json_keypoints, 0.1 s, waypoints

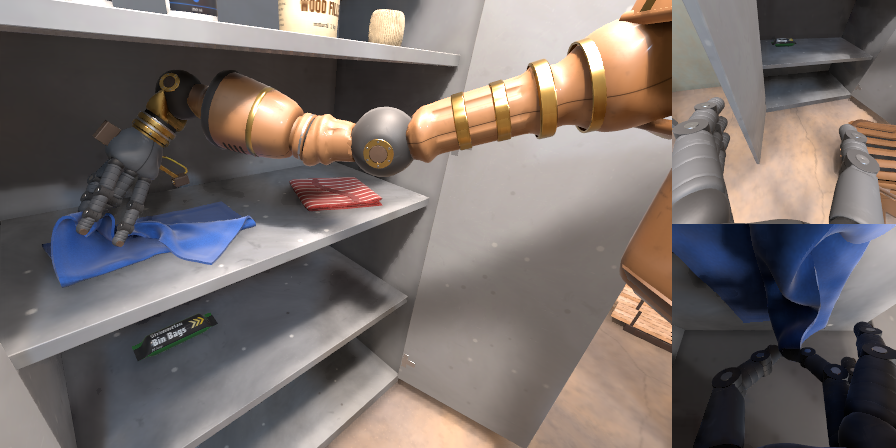R 830 -296 841, 50 50 -71, -75 66 -6, 1, tips 0 -12 144, 23 83 143, 0 6 143, -23 78 146. L 404 342 642, 42 -80 -42, -89 -46 -1, 126, tips 0 76 145, 23 -74 147, 0 -74 147, -23 -74 147. Camera 435 137 1074, 2 -89 -46, -100 -5 7
{"right": {"points": [770.3, -355.3, 926.5, 837.5, -302.8, 841.5, 822.1, -289.0, 840.3], "thumb": [0.0, -12.4, 144.2], "index": [23.0, 83.2, 142.9], "middle": [0.0, 6.1, 142.5], "ring": [-23.0, 77.6, 145.6]}, "left": {"points": [352.9, 438.3, 692.2, 339.1, 308.0, 641.5, 468.7, 375.6, 643.2], "thumb": [0.0, 75.8, 144.9], "index": [23.0, -74.1, 146.5], "middle": [0.0, -74.1, 146.5], "ring": [-23.0, -74.1, 146.5]}}

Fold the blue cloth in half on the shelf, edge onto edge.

{"right": {"points": [785.1, -353.1, 914.9, 858.7, -307.9, 831.0, 845.7, -292.8, 830.1], "thumb": [0.0, 14.6, 128.2], "index": [23.0, 80.2, 143.9], "middle": [0.0, -25.9, 120.5], "ring": [-23.0, 76.6, 145.8]}, "left": {"points": [352.8, 438.3, 692.2, 339.0, 308.0, 641.5, 468.6, 375.5, 643.2]}}
